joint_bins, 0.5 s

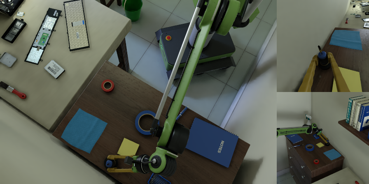R joints -56 67 106 -50 71 76, 810 790 907, 77 -14 -62, -19 -98 -1, 32. Torso joints 180. Camera 673 764 1826, -5 -27 -96, -98 22 -2

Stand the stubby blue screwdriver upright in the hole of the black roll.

128 129 129 128 128 128 144 128
